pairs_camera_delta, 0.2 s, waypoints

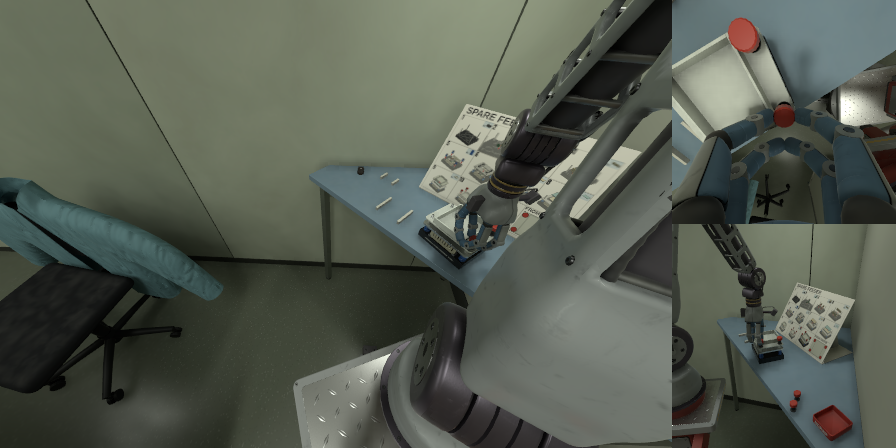R 320 36 537, 0 69 73, 14 72 -68, 19, tips 18 -17 147, 18 18 147, -18 6 143, -18 -6 143. Base. Camera 527, 0 -69 -73

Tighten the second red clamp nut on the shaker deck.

position x=+0 y=-5 z=+4 rotation rx=-0.1 ry=+15.0 rz=+16.0 grip=-15 thumb thumb_x=+0 thumb_y=+13 thumb_z=-5 index index_x=+0 index_y=-16 index_z=-7 middle middle_x=+0 middle_y=-5 middle_z=-2 ring ring_x=+0 ring_y=+5 ring_z=-2 | base forward=+0 left=+0 turn_left=+0.0
